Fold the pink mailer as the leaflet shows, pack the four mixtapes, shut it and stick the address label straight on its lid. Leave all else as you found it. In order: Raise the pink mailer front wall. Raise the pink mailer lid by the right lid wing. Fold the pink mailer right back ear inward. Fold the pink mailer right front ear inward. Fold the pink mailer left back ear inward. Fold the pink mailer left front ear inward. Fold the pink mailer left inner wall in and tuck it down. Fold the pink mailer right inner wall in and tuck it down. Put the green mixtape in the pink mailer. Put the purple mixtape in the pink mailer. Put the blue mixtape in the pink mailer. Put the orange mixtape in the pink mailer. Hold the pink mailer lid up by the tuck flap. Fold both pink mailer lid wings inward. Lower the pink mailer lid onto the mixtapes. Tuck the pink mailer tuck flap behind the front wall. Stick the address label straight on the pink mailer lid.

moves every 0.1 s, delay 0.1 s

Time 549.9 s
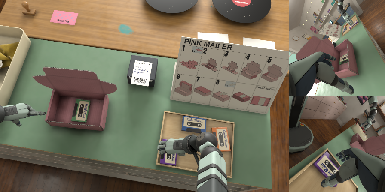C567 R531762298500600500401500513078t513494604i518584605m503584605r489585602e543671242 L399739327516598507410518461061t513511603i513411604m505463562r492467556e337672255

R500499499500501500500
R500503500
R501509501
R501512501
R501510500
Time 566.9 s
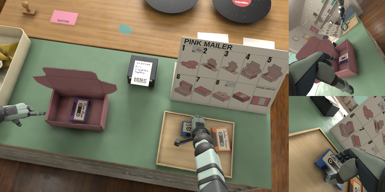C567 R555768324499600500516501599059t514504604i518575605m503576605r489576602e549679241 L399739327516598507410518461061t513511603i513411604m505463562r492467556e337672255

R497477498500498500500r500496500
R493476499500494500500
R488478500500488500500
R481480501500484500500
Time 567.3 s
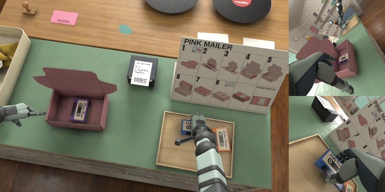C567 R552759324499600500506501600058t514504604i518575605m503575605r489575602e548675238 L399739326516598507410518461061t513511603i513411604m505463562r492467556e337672255

R472482501500483500500
R464483501500482500500
R459484502500482500500e493492504
R455487503500482500500
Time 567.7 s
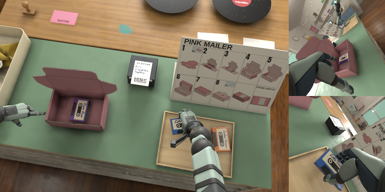C567 R538752325500600499480501598058t514504604i518575605m503575605r489575602e545671238 L399739326516598507410518461061t513511603i513411604m505463562r492467556e337672255

R454490504500482500500
R454493505500482500500
R457495505500483500500
R459496504500483500500t499526497r501496500
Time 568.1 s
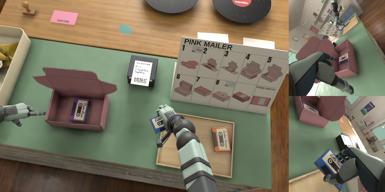C567 R519749327500600499456501590058t514504604i518575605m503575605r489575602e540668243 L399739327516598507410518461061t513511603i513411604m505463562r492467556e337672255

R461497504500483501500
R462498504500482501500
R462498504501482500500
R463498504501483500500
